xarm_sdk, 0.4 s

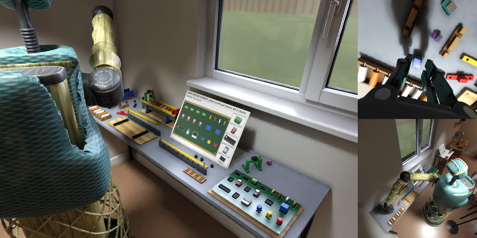R 837 -130 791, 0 0 -100, -72 -70 0, 33. Base. Camera -889 -338 1515, 87 -16 -47, -19 -98 -1
arm.set_servo_cartesian([837.0, -130.3, 791.1, 179.9, 0.2, -45.7])
arm.set_gripper_position(247)
base.move(0.0, 0.0, 0.0)

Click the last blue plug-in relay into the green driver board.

arm.set_servo_cartesian([837.5, -131.3, 781.3, 180.0, 0.0, -45.7])
